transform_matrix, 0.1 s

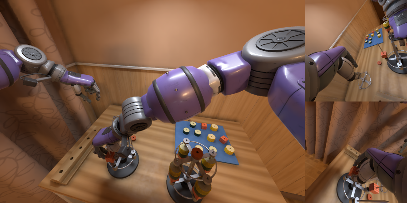R 330 149 154, -1 2 -100, 20 98 1, 23, tips 14 27 124, 23 66 125, 6 66 125, -10 43 56. L 524 261 261, 13 -10 -99, -36 92 -14, 10, tips 15 -29 124, 15 -65 125, 7 -43 74, -10 -40 66. Base. Camera 117 0 532, 82 0 -57, 0 -100 0
right matrix: -0.980 0.200 -0.012 0.330 0.200 0.980 0.017 0.149 0.016 0.014 -1.000 0.154; gripper: 0.023; thumb: 0.014 0.027 0.124; index: 0.023 0.066 0.125; middle: 0.006 0.066 0.125; ring: -0.010 0.043 0.056
left matrix: -0.924 -0.360 0.131 0.524 -0.374 0.922 -0.098 0.261 -0.085 -0.140 -0.987 0.261; gripper: 0.010; thumb: 0.015 -0.029 0.124; index: 0.015 -0.065 0.125; middle: 0.007 -0.043 0.074; ring: -0.010 -0.040 0.066
base: 0.000 0.000 0.000

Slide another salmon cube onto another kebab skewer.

right matrix: -0.980 0.200 -0.013 0.331 0.200 0.980 0.017 0.149 0.016 0.014 -1.000 0.154; gripper: 0.009; thumb: 0.014 0.031 0.123; index: 0.023 0.064 0.124; middle: 0.006 0.064 0.124
left thumb: 0.015 -0.029 0.125; middle: 0.006 -0.043 0.074
